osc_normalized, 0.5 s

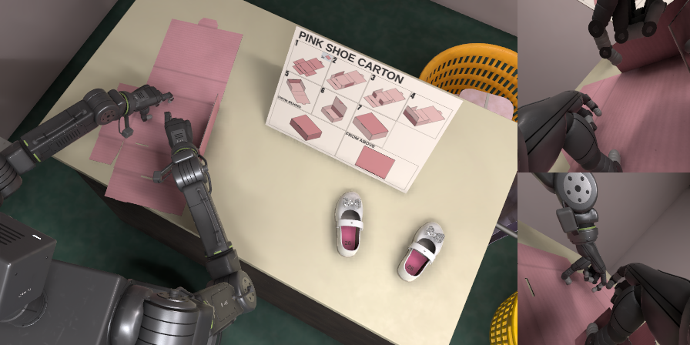R 559 -26 61, 43 26 -86, 75 42 50, 38, tips 13 5 96, 13 74 97, 5 36 62, -8 34 55, -18 33 50. L 635 43 12, 18 -15 -97, -75 62 -23, 37, tips 13 -6 94, 13 -74 97, 5 -37 62, -8 -34 56, -18 -33 50. Base. Camera 41 -376 1281, 35 8 -93, 23 -97 0

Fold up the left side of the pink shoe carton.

[0.066, -0.033, -0.013, -0.007, 0.006, -0.069, 0.06, -0.006, -0.001, 0.000, 0.000, 0.000, 0.000, 0.000, 0.000, 0.000, 0.000, 0.000, 0.000, 0.000, 0.000, 0.000, 0.000, 0.000, 0.000, 0.000, 0.000, 0.000, 0.02, 0.000, 0.000, 0.000, 0.000, 0.000, 0.000, 0.000, 0.000, 0.000, 0.000, 0.000, 0.000, 0.000, 0.000, 0.000, 0.000, 0.000, 0.000]
